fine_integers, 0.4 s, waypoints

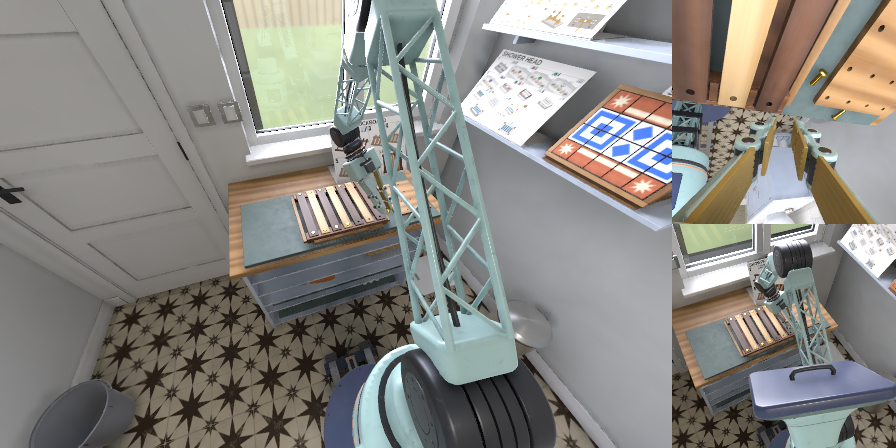R 648 -229 102, -51 -37 -78, 27 -93 26, 24. Camera 55 185 749, 64 -21 -74, -32 -95 0
64808,-22872,10248,26673,2586,-8221,2387

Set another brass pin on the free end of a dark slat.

63126,-30750,10697,29446,-2981,-3943,2388
